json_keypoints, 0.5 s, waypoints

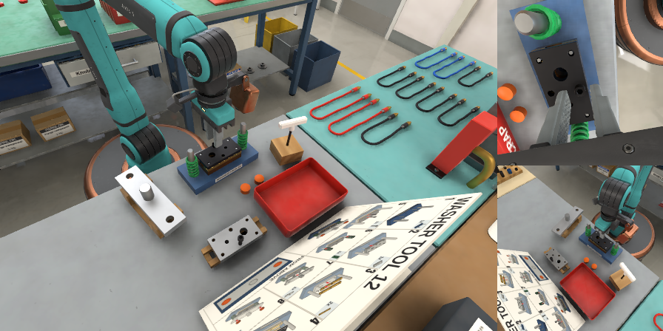R 451 136 91, 0 0 -100, -99 -14 0, 24. Camera 892 -63 575, -51 37 -77, 52 85 6
{"arm": {"points": [451.7, 136.0, 211.1, 473.3, 138.9, 91.1, 429.7, 132.8, 91.1]}}

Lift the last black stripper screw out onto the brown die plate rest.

{"arm": {"points": [451.6, 136.5, 202.1, 474.7, 139.6, 82.1, 428.2, 133.1, 82.1]}}
